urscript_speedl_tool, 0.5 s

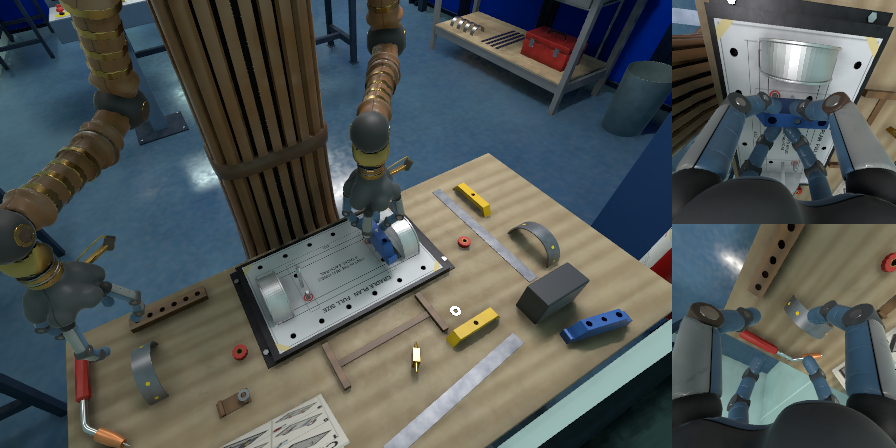R -516 660 336, 0 100 0, 32 0 -95, 95, tips 0 -57 179, 57 0 178, 0 58 178, -57 0 179. L 48 708 615, 3 100 0, 98 -3 -19, 27, tips 0 24 176, 23 5 176, -3 -23 176, -20 -8 175. Base. Camera 813, -5 75 66, 100 6 0

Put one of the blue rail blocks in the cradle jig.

speedl(in_tool([0.000, 0.000, 0.000, 0.00, 0.00, 0.00]), a=5) # right
rq_move(131) # right
set_thumb([0.000, 0.000, 0.000]) # right
set_index([0.000, 0.000, 0.000]) # right
set_middle([0.000, 0.000, 0.000]) # right
set_ring([0.000, 0.000, 0.000]) # right
speedl(in_tool([0.002, 0.000, 0.023, 0.00, 0.00, 0.00]), a=5) # left
rq_move(239) # left
set_thumb([0.000, 0.000, 0.000]) # left
set_index([0.000, 0.000, 0.000]) # left
set_middle([0.000, 0.000, 0.000]) # left
set_ring([0.000, 0.003, 0.000]) # left
set_base([0.000, 0.000, 0.000])
